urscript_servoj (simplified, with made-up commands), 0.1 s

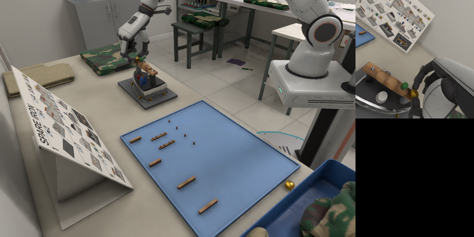R joints 8 42 71 23 56 -85, 801 7 129, 0 0 -100, 76 65 0, 6, tips 18 47 154, 30 85 157, 9 63 98, -14 59 88, -31 58 79. Torso joints 466. Base. Camera 537 955 551, 7 -79 -61, -100 -8 -2
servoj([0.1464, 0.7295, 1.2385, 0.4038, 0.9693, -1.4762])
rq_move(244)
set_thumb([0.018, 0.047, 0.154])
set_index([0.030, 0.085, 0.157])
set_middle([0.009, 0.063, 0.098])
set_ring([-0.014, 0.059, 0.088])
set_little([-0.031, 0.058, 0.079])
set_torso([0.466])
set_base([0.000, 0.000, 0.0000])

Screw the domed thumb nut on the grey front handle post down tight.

servoj([0.1462, 0.7271, 1.2442, 0.4070, 0.9656, -1.4780])
rq_move(255)
set_thumb([0.026, 0.052, 0.151])
set_index([0.026, 0.080, 0.155])
set_middle([0.009, 0.063, 0.099])
set_ring([-0.014, 0.059, 0.087])
set_little([-0.030, 0.058, 0.080])
set_base([0.000, 0.000, 0.0001])
